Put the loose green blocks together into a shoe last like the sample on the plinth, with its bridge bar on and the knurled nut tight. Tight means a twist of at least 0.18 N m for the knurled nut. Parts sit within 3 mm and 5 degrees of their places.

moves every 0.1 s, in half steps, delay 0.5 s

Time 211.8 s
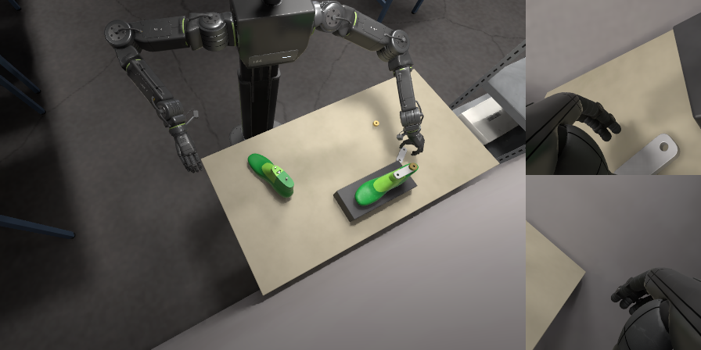C569 R448717346515594469540466415073t512496605i517581606m503582605r489582602l477582589e388665436 L681760385500600499413500549046t513490604i520432605m505431605r492466556l482467550e639687464

L496500502
hold
hold
L499498502
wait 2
L500516500
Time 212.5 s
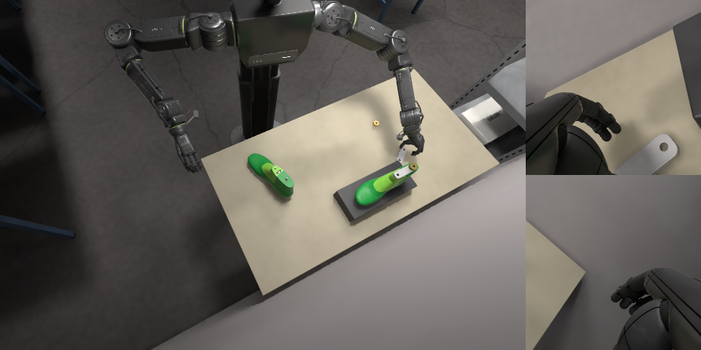C569 R448717346515594469540466415073t512496605i517581606m503582605r489582602l477582589e388665436 L680761385500600500413500549046t513490604i520432605m505431605r492466556l482467550e639687464

L500534500
L499550502503500499500
L501552503
L501546503
L501534503
L500518504
L498508503
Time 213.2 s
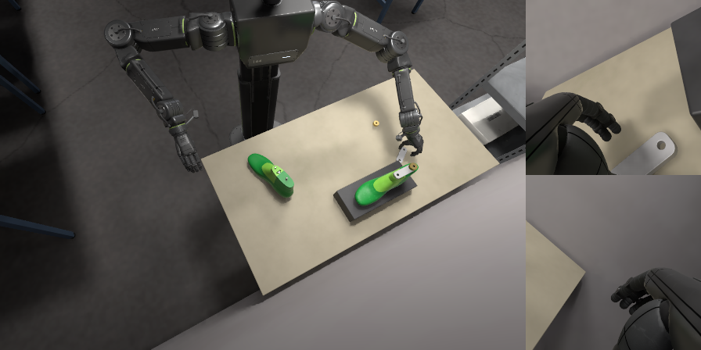C569 R448717346515594469540466415073t512496605i517581606m503582605r489582602l477582589e388665436 L680763385500600500413500549046t513490604i520432605m505431605r492466556l482467550e638689463

hold
Lt500497500i500503500m500502500
Lt500492500i500509500m500508500
Lt500488500i500512500m500511500
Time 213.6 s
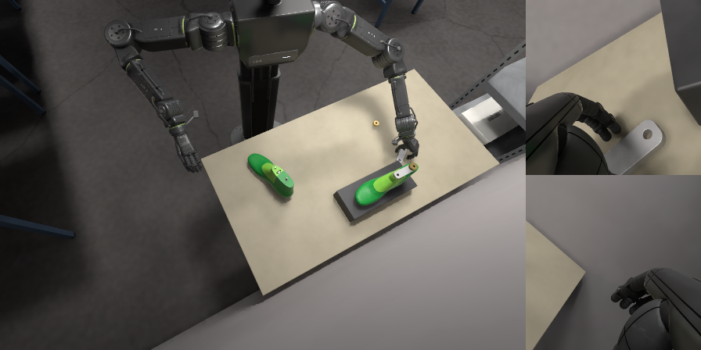C569 R448717346515594469540466415073t512496605i517581606m503582605r489582602l477582589e388665436 L681772385500600501413500549046t513490604i520432605m505431605r492466556l482467550e636694460

Lt500488500i500512500m500511500
Lt500489500i500512500m500511500
Lt500495500i500501500m500502500
Lt501492498i499503499m500501499r500500499l500500499
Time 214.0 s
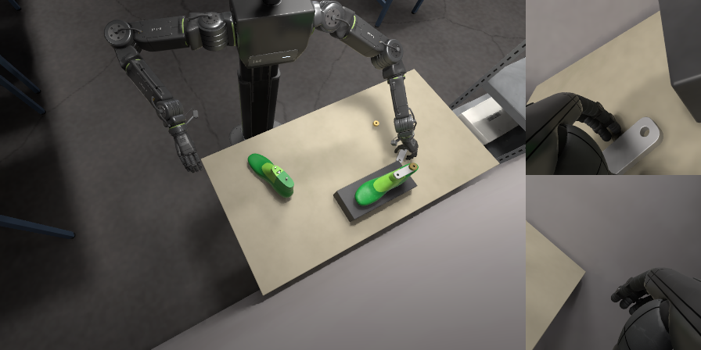C569 R448717346515594469540466415073t512496605i517581606m503582605r489582602l477582589e388665436 L680772385500600500413500549046t513490604i520431605m505431605r492466556l482467550e636694460

Lt501484495i498506497m500505497r500500497l501500498
Lt502478493i498510497m500509496
Ll501500498
L501502503t502479494i499511497m499510497r500500498l501500498
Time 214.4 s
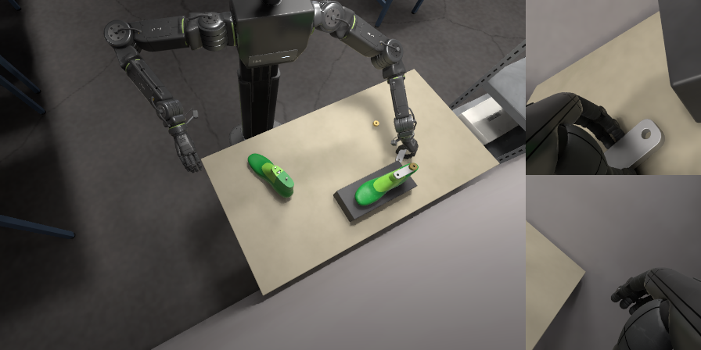C569 R448717346515594469540466415073t512496605i517581606m503582605r489582602l477582589e388665436 L680772385500600501413500549027t512482605i521443606m505443605r492466556l482467550e636694460

L501498503r500500498
L501492503r500500498l500500498
L501482503
L499468502r500500498l500500498
L497458501
L499452502r500500498l500499498
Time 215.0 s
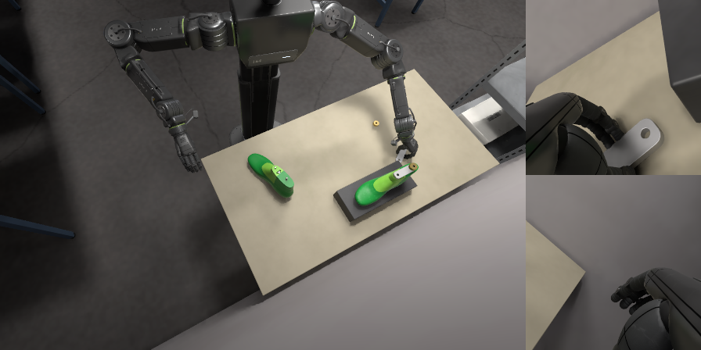C569 R448717346515594469540466415073t512496605i517581606m503582605r489582602l477582589e388665436 L680772385500600501413500549025t513480604i520443605m505443605r492466552l483467547e636694460

L498452503
L498456503
L499470502r499499499l500499499
L499484502
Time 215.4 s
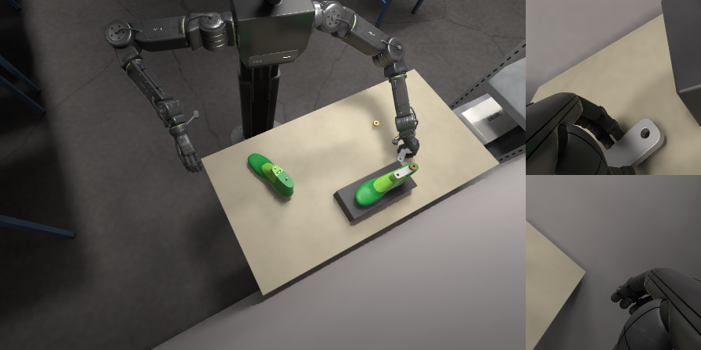C569 R448717346515594469540466415073t512496605i517581606m503582605r489582602l477582589e388665436 L681769385500600501413500549025t512480604i520443605m505443605r492466550l483467545e637693461

hold
hold
Lm500510496r500499499l500499500
L497494501500502500500
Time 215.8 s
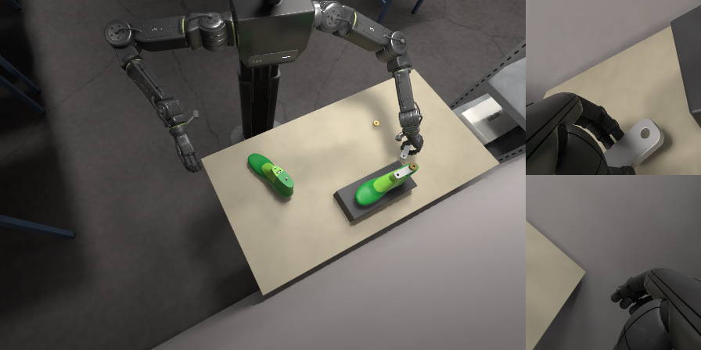C569 R448717346515594469540466415073t512496605i517581606m503582605r489582602l477582589e388665436 L680761385500600501413500549025t512480604i520443605m505443605r492466548l482466544e639688463

L487470499498506499500
L469446493498512499500e512464519
L438434486500522500500
L409436480500532500500
L388444476500540500500
L378450472499544502500
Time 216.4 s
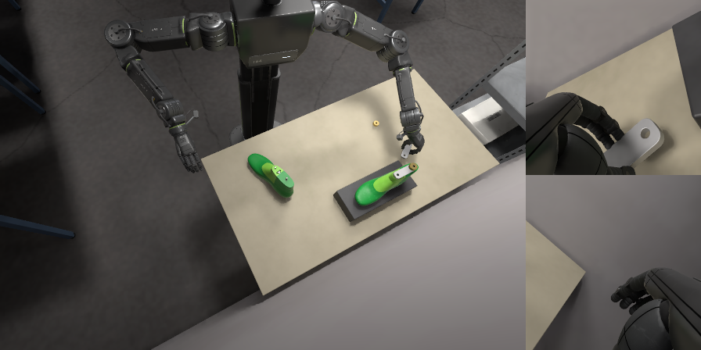C569 R448717346515594469540466415073t512496605i517581606m503582605r489582602l477582589e388665436 L680760385500600501413500550025t512480604i520443605m505443605r491465547l482465543e639687464

L378456470499546502500
L377460467499546502500
L376466469500546500500
L373472469500546500500
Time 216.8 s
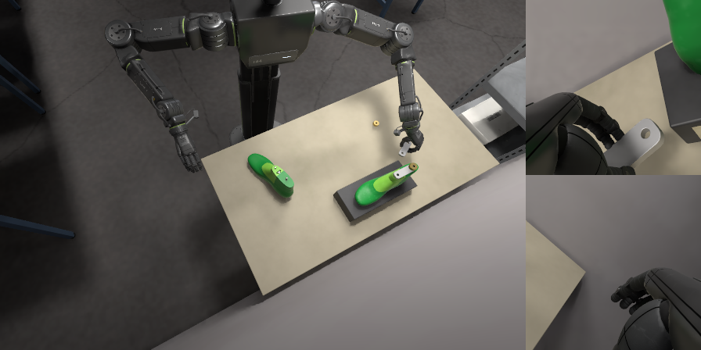C569 R448717346515594469540466415073t512496605i517581606m503582605r489582602l477582589e388665436 L671750383501600500419501559025t512480604i520443605m505443605r491464547l482465543e641681468

L371474470500546500500
L370474467499546502500
L370472467499546502500e491520457
L372470468499546502500
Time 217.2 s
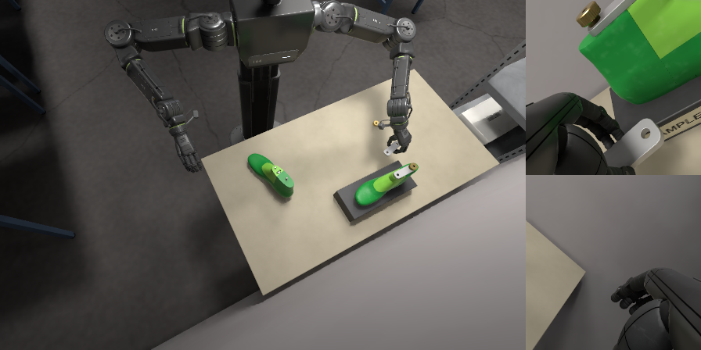C569 R448717346515594469540466415073t512496605i517581606m503582605r489582602l477582589e388665436 L648742377501600500440501580025t512480604i520443605m505443605r491464547l482465543e642679469

L372470468500546500500
L372470468500546500500
L372470468500546500500
L372472468499546502500
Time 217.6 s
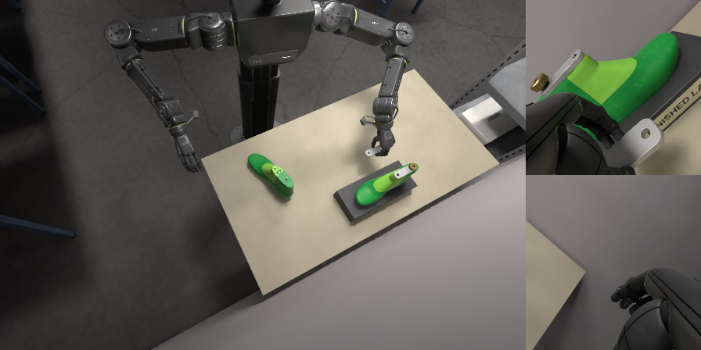C569 R448717346515594469540466415073t512496605i517581606m503582605r489582602l477582589e388665436 L625737371501600499464501593025t512480604i520443605m505443605r491464547l482465543e640682464

L372474468499546502500
L371476470500546500500
L372478468500546500500e456516415
L373480467500546500500e451512411
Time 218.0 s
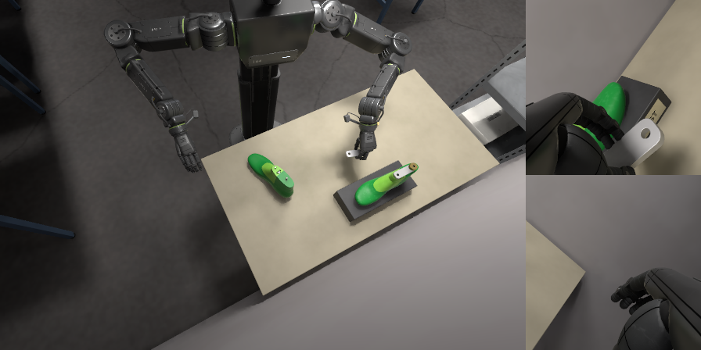C569 R448717346515594469540466415073t512496605i517581606m503582605r489582602l477582589e388665436 L606733366502600499488501599025t512480604i520443605m505443605r491464547l482465543e638686456

L372482464499546502500e444510412
L371484465497546501500e435508411
L371486465497546501500
L372488468497546501500
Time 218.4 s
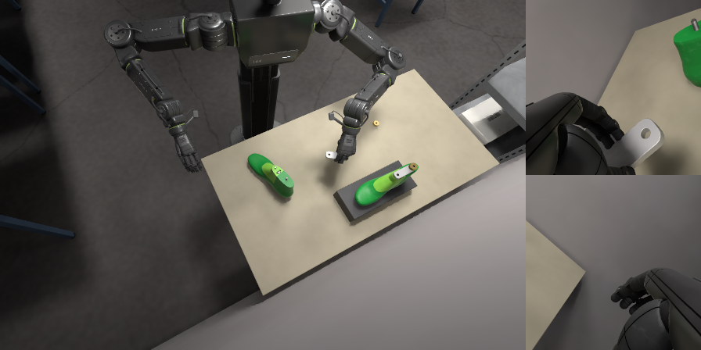C569 R448717346515594469540466415073t512496605i517581606m503582605r489582602l477582589e388665436 L580728359501600499519501598025t512480604i520443605m505443605r491464547l482465543e631692439

L373494469499546502500
L378500470499544502500
L401522474499536502500
L429540482497526501500
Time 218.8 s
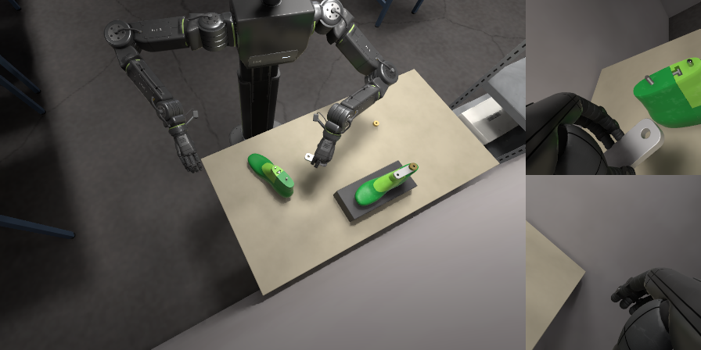C569 R448717345515594469540466415073t512496605i517581606m503582605r489582602l477582589e388665436 L560726353501600499543501590025t512480604i520443605m505443605r491464547l482465543e623693427

L463536491497514501500
L487522499
hold
hold
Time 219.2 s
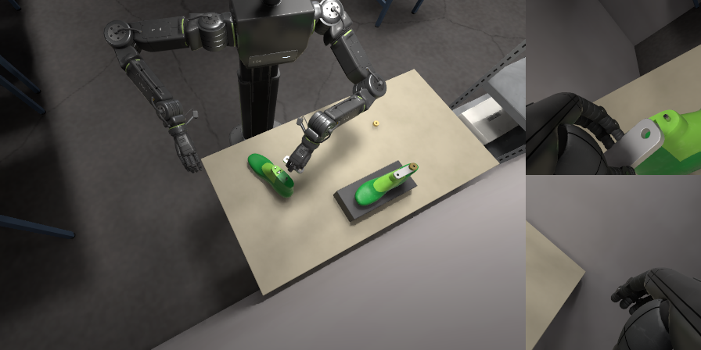C569 R448717345515594469540466415073t512496605i517581606m503582605r489582602l477582589e388665436 L535725346501600498568501573025t512480604i520443605m505443605r491464547l482465543e606694411

L502498501500500500500
L502498501
hold
hold
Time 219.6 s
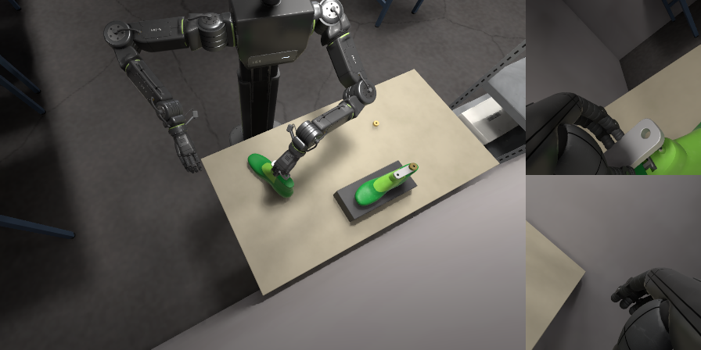C569 R448717345515594469540466415073t512496605i517581606m503582605r489582602l477582589e388665436 L528731344500600497575502567025t512480604i520443605m505443605r491464547l482465543e602696410

hold
L504498505
L505498503
hold
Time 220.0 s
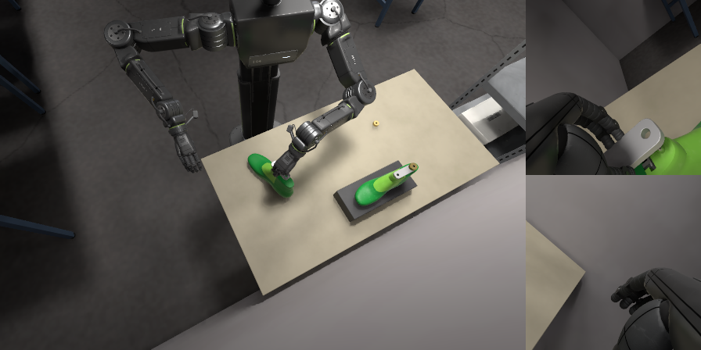C569 R448717345515594469540466415073t512496605i517581606m503582605r489582602l477582589e388665436 L528731344500600497575501566025t512480604i520443605m505443605r491464547l482465543e601696410

hold
L502498504
hold
hold
L502502501
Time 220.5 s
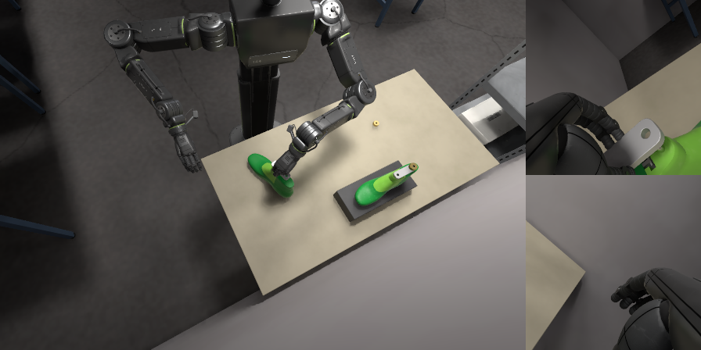C569 R448717345515594469540466415073t512496605i517581606m503582605r489582602l477582589e388665436 L528731344500600497575502566025t512480604i520443605m505443605r491464547l482465543e602696410

L503506499
L506508499502498501500
L506508499
L504506500
L501506503
L501508503
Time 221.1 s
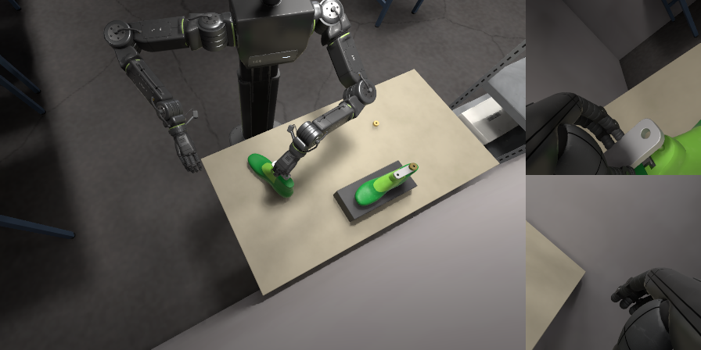C569 R448717345515594469540466415073t512496605i517581606m503582605r489582602l477582589e388665436 L529731344500600497575501567025t512480604i520443605m505443605r491464547l482465543e602696410

L501510503
L501512503
L502512504
L502510504
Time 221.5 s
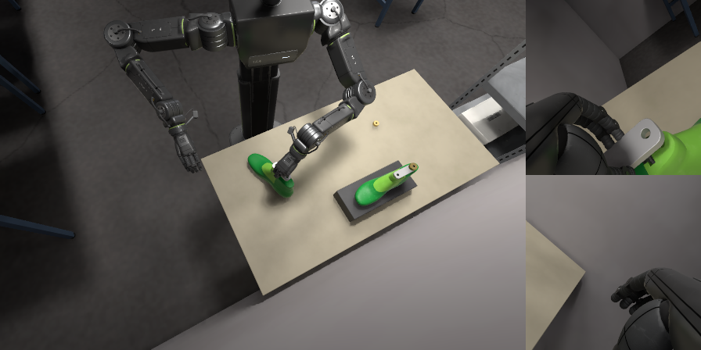C569 R448717345515594469540466415073t512496605i517581606m503582605r489582602l477582589e388665436 L529733344500600498574501567025t512480604i520443605m505443605r491464547l482465543e602696410

L502510504
L501510503
L501512503
L501510503
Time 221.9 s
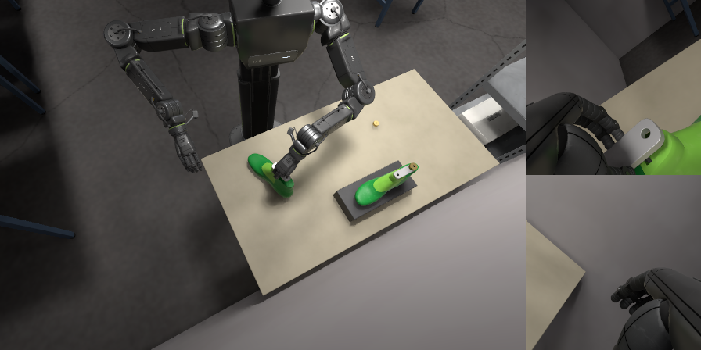C569 R448717345515594469540466415073t512496605i517581606m503582605r489582602l477582589e388665436 L529735344500600498574501567025t512480604i520443605m505443605r491464547l482465543e601698411

L501508503
L502504504
hold
hold
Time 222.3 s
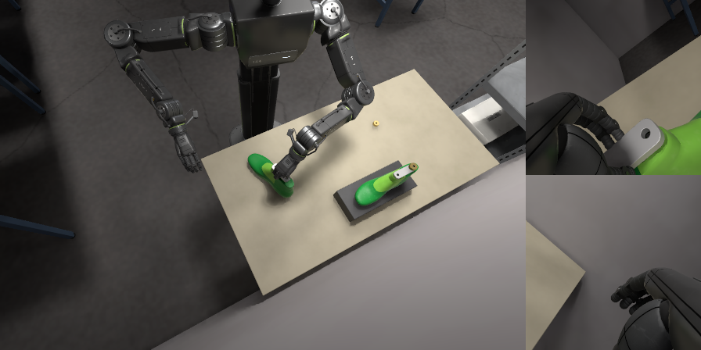C569 R448717345515594469540466415073t512496605i517581606m503582605r489582602l477582589e388665436 L529737344500600498574501567025t512480604i520443605m505443605r491464547l482465543e601698411

hold
Lt501484496i499507499m500508497
Lt500494499i500503500m500503499
Lt500501500i500499500m500499500
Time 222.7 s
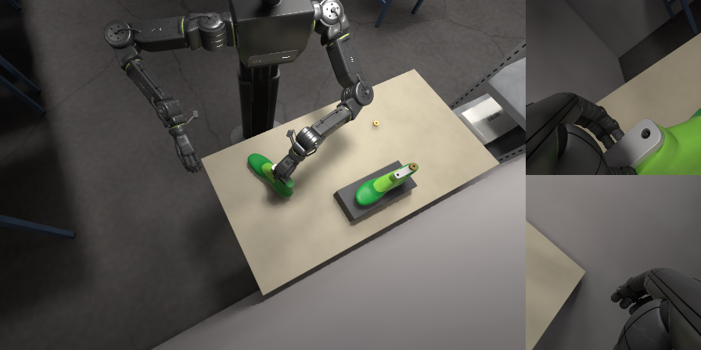C569 R448717345515594469540466415073t512496605i517581606m503582605r489582602l477582589e388665436 L529738344500600498574501567025t512480604i520443605m505443605r491464547l482465543e601699411

Lt500501500m500499500
Lt500501500i500498500m500498500
Lt500502500i500498500m500498500
Lt500505500i500494500m500494500r500500501l500501501
Lt500508500i500491500m500491500r500502503l500500502
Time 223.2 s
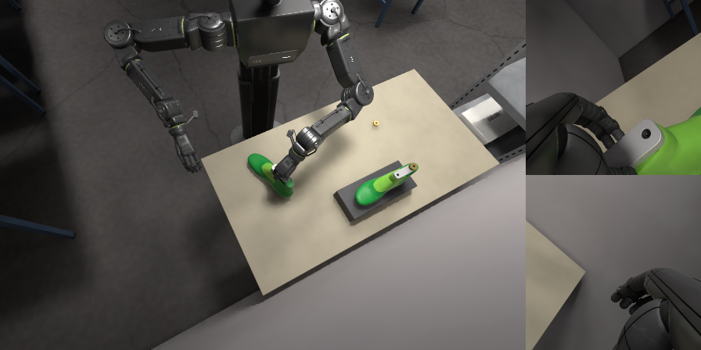C569 R448717345515594469540466415073t512496605i517581606m503582605r489582602l477582589e388665436 L529738344500600498574501567026t512481605i520443606m506442605r491464547l482465543e601699411

L501500503t500506500r500501505l500501503
Lr500501503l501503503
Lr500500502l501502504
Lr500500502
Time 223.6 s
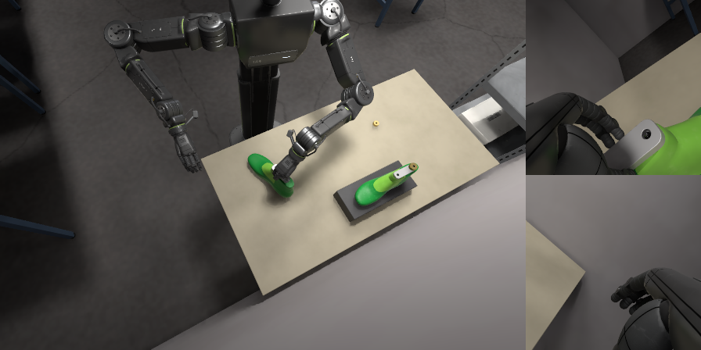C569 R448717345515594469540466415073t512496605i517581606m503582605r489582602l477582589e388665436 L529738344500600498574501567030t512483605i520441606m506440605r491464547l482465543e601699411

L501494503l500500502
L501474503r500500502
L502452501r500500502l500500501
L499436502l500500501
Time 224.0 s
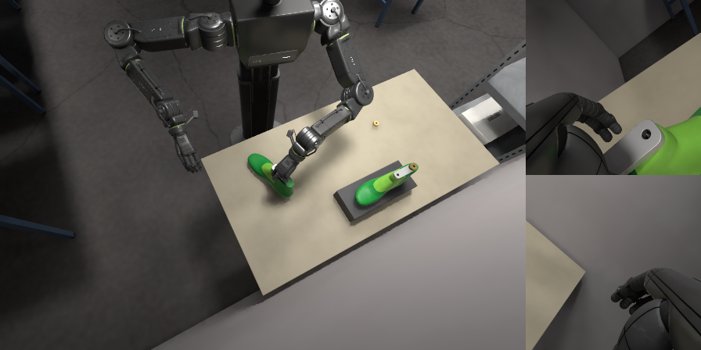C569 R448717345515594469540466415073t512496605i517581606m503582605r489582602l477582589e388665436 L529739344500600498574501567046t512490605i520432606m506432605r492466551l482466546e601699411

L499434502
L498454503r500500501
L501476503501500498500
hold
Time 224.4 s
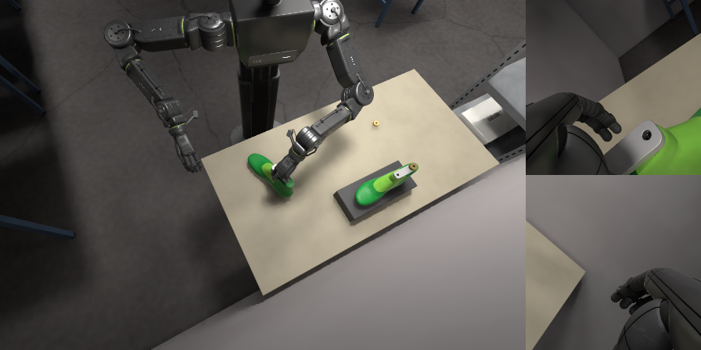C569 R448717345515594469540466415073t512496605i517581606m503582605r489582602l477582589e388665436 L529737344500600498574501567046t512490605i520432605m506431605r492466553l482467549e601699411

hold
hold
L528504519499490502500i500499500m500499500
L554510538499480502500e551508539
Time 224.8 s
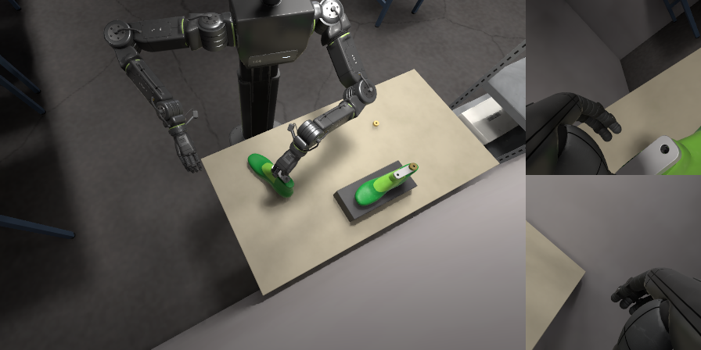C569 R448717345515594469540466415073t512496605i517581606m503582605r489582602l477582589e388665436 L529727344500600498574501567047t512491605i520432605m506431605r492466555l482467550e602694409

L582518557500470500500e576510560
L597524567500464500500
L606528572500462500500
L607528575502460501500
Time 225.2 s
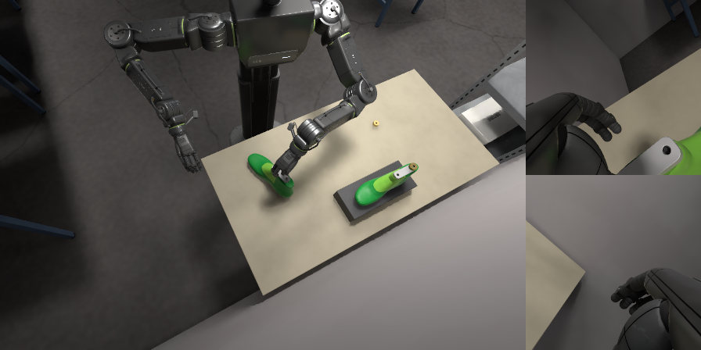C569 R448717345515594469540466415073t512496605i517581606m503582605r489582602l477582589e388665436 L529727344501600499574500567047t512491605i520432605m506431605r492466555l482467550e601694409

L608528576502460501500
L608530576502458501500
L610532577503460499500
L610530577503460499500
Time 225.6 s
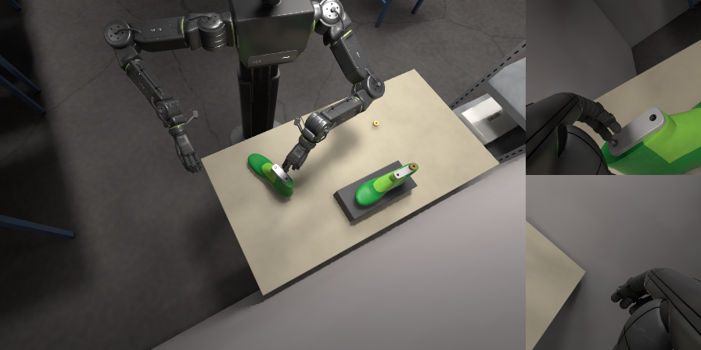C569 R448717346515594469540466415073t512496605i517581606m503582605r489582602l477582589e388665436 L540729352501600498563501578047t512491605i520431605m506431605r492466555l482467550e613696418

L610530577501460498500
L611528575500458500500
L611526575500458500500
L609524574502460501500
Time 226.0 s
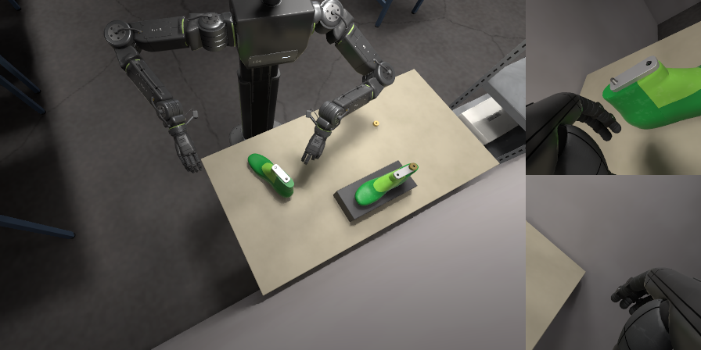C569 R448717345515594469540466415073t512496605i517581606m503582605r489582602l477582589e388665436 L559734364500600498542502591047t512491605i520431605m506431605r492466555l482467550e626697436

L609524574503460499500
L609526574503460499500
L610528572501460498500
L610528572500460500500
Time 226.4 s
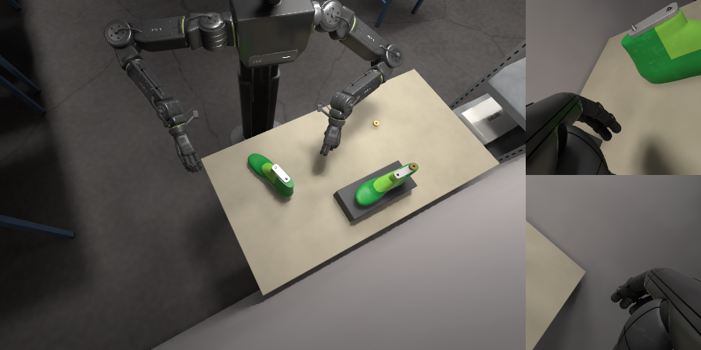C569 R448717346515594469540466415073t512496605i517581606m503582605r489582602l477582589e388665436 L578740377500600498518501598047t512491605i520431605m506431605r492466555l482467550e636693455

L608528573500460500500
L607528575500460500500
L607528575500460500500
L607528578503460499500
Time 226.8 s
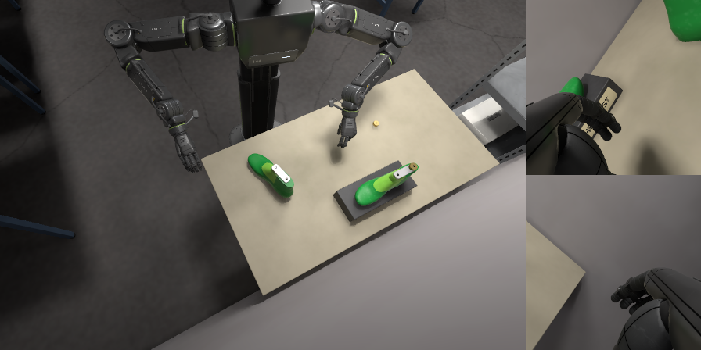C569 R448717346515594469540466415073t512496605i517581606m503582605r489582602l477582589e388665436 L598744390500600499494501600047t512491605i520431605m506431605r492466555l482467550e641681472

L606528576503460499500
L605528574500460500500
L604526571500460500500
L605524569500460500500
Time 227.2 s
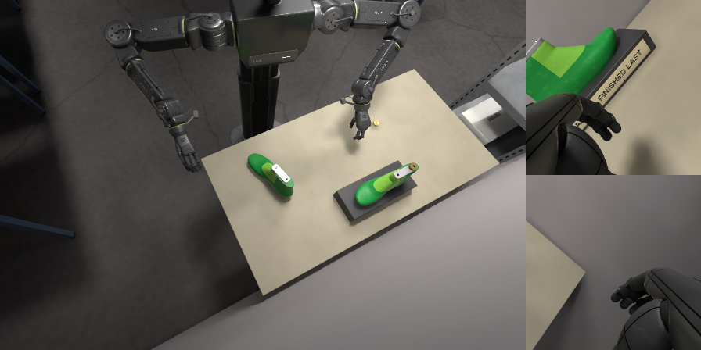C569 R448717346515594469540466415073t512496605i517581606m503582605r489582602l477582589e388665436 L619750404500600499467501594047t512491605i520431605m506431605r492466555l482467550e642664483

L595524563501462498500
L581520555501468498500
L551514536501480498500
L525506517
